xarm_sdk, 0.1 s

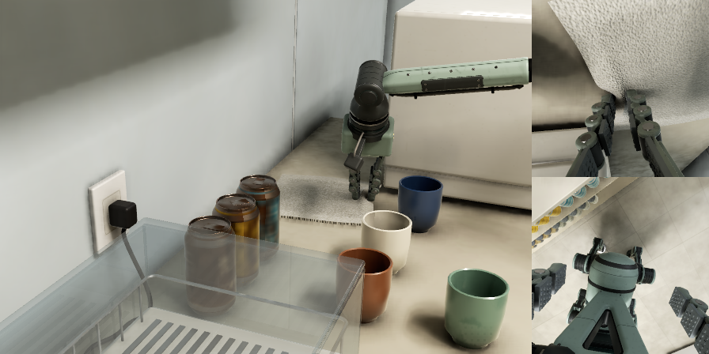R 406 14 223, 0 0 -100, 0 -100 0, 116. L 700 458 25, 36 -23 -91, 55 83 1, 15. Camera -254 1060 491, 85 -36 -37, -39 -92 1
right.set_servo_cartesian([406.2, 14.5, 222.9, -179.9, -0.1, 0.1])
right.set_gripper_position(850)
left.set_servo_cartesian([700.5, 458.1, 24.9, 179.5, 24.9, 146.3])
left.set_gripper_position(110)

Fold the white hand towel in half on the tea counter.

right.set_servo_cartesian([406.8, 14.8, 222.7, -179.9, 0.0, 0.1])
left.set_servo_cartesian([703.7, 461.2, 19.9, 179.9, 25.3, 146.5])
left.set_gripper_position(52)
